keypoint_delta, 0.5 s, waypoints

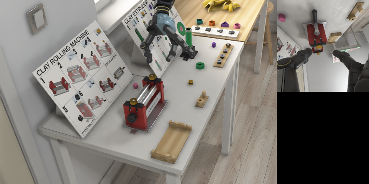R 11 750 1242, -13 64 -75, 90 -24 -36, 59, tips 0 -43 176, 30 125 157, 0 40 178, -30 125 157. Base. Camera 917, -6 59 80, 100 9 0

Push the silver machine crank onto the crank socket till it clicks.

done
